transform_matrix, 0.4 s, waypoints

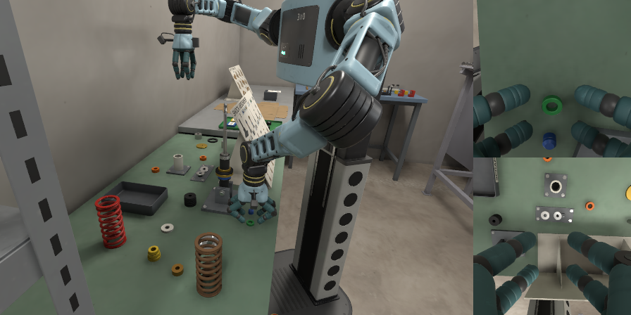R 399 -265 396, 0 1 -100, -43 -90 0, 28, tips 19 -22 131, 19 22 131, -19 22 131, -19 -22 131. L 277 141 27, 0 -2 -100, 94 -33 0, 33, tips 19 25 109, 19 -25 109, -19 -25 109, -19 25 109. Base. Camera 522 731 511, -29 -87 -40, -95 30 3
right matrix: 0.905 -0.426 -0.001 0.399 -0.426 -0.905 0.006 -0.265 -0.004 -0.005 -1.000 0.396; gripper: 0.028; thumb: 0.019 -0.022 0.131; index: 0.019 0.022 0.131; middle: -0.019 0.022 0.131; ring: -0.019 -0.022 0.131
left matrix: 0.335 0.942 -0.002 0.277 0.942 -0.335 -0.017 0.141 -0.017 0.004 -1.000 0.027; gripper: 0.033; thumb: 0.019 0.025 0.109; index: 0.019 -0.025 0.109; middle: -0.019 -0.025 0.109; ring: -0.019 0.025 0.109
base: 0.000 0.000 0.000

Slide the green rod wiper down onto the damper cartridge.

right matrix: 0.905 -0.426 -0.001 0.399 -0.426 -0.905 0.005 -0.265 -0.003 -0.004 -1.000 0.396
left matrix: 0.335 0.942 -0.004 0.276 0.942 -0.335 -0.016 0.139 -0.016 0.001 -1.000 -0.004; gripper: 0.034; ring: -0.019 0.025 0.110
